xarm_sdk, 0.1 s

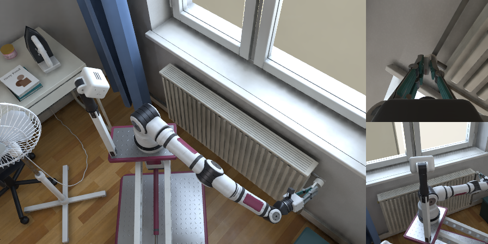R 67 -774 645, 47 -88 -8, 76 45 -46, 15. Camera -540 -238 2184, 56 4 -83, -2 -100 -6
arm.set_servo_cartesian([67.3, -773.8, 644.7, -100.1, 62.0, -160.8])
arm.set_gripper_position(105)

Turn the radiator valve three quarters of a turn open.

arm.set_servo_cartesian([69.3, -775.9, 647.8, -133.6, 84.4, -195.5])
arm.set_gripper_position(66)
